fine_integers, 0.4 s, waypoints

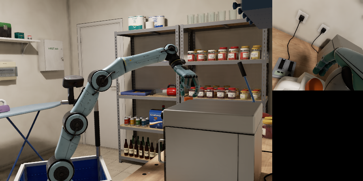R 285 697 306, 0 0 -100, 90 43 0, 54, tips 11 20 147, 29 89 149, 9 95 149, -12 50 69, -26 49 62. Camera 1584 51 470, -96 26 -10, 26 97 -3
28490,69702,30590,16795,26526,-8,5423,1064,1970,14712,2902,8862,14878,864,9484,14908,-1216,4980,6897,-2642,4863,6218

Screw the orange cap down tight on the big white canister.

28196,63593,36683,13201,28477,-48,8100,1763,739,14765,2874,10350,14877,789,10792,14901,-1162,4834,7750,-2573,4740,6862
